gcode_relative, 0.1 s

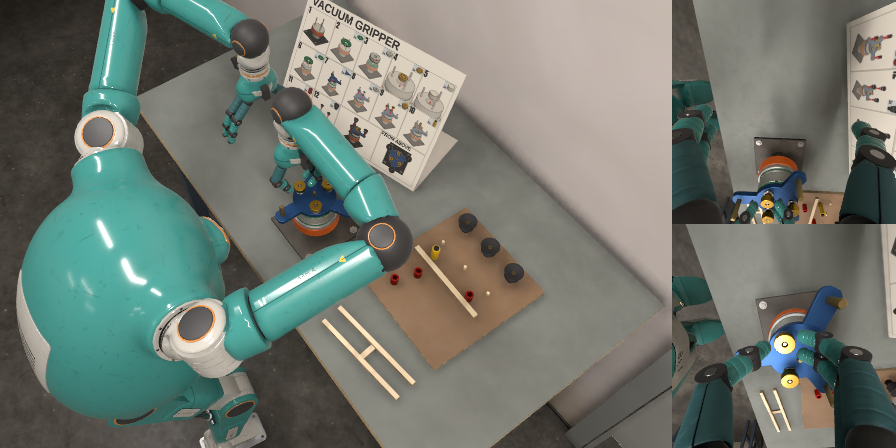R 377 34 157, 0 0 -100, 100 2 0, 29, tips 0 -23 145, 12 22 147, -12 22 147. L 384 218 164, -1 0 -100, 100 9 -1, 126, tips 0 84 140, 12 -83 141, -12 -83 141. Base. Camera 63 -672 1284, 25 44 -86, 87 -50 0

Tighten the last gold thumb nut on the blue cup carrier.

T1 G91 G1 X0.3 Y0.2 Z-0.2 A0.0 B-0.1 C11.4 S28.3
